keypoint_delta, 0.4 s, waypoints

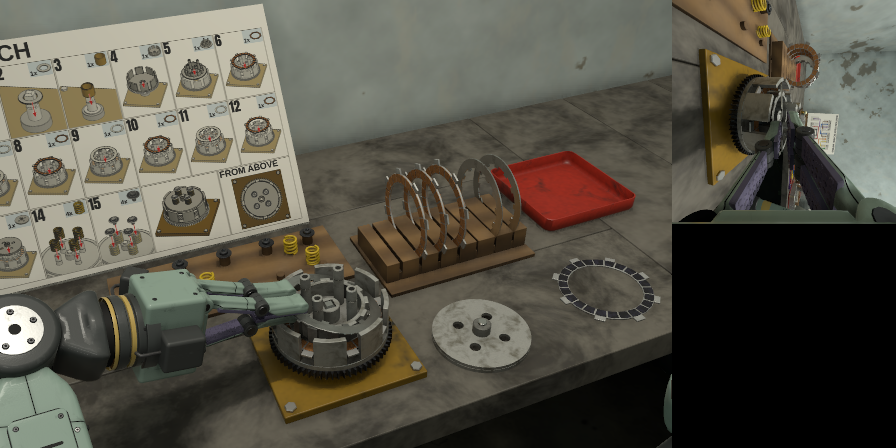R -66 450 508, 82 28 49, 24 -96 14, 7. Base. Camera 538, -1 57 82, 100 3 0

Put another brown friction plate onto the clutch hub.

R481491489498505499500497500 B500500500
